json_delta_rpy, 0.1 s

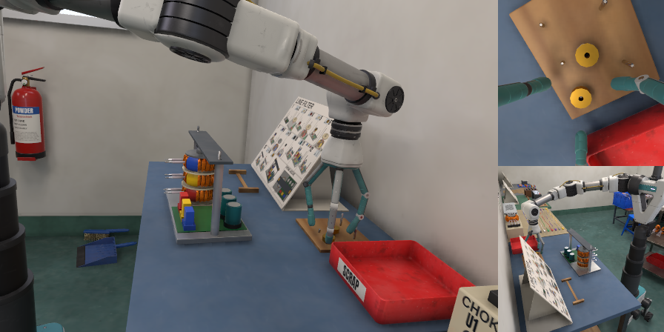R 644 -427 40, 0 0 -100, 26 -97 0, 80, tips 0 -46 199, 40 23 199, -40 23 199. Base. Camera 97 -971 373, 50 82 -27, 86 -50 9

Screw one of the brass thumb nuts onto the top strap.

{"arm": {"position": {"x": -0.5, "y": -0.3, "z": -4.7}, "grip": 0.33, "thumb": {"thumb_x": 0.0, "thumb_y": 3.8, "thumb_z": 0.0}, "index": {"index_x": -3.0, "index_y": -1.8, "index_z": 0.0}, "middle": {"middle_x": 2.9, "middle_y": -1.7, "middle_z": 0.0}}}
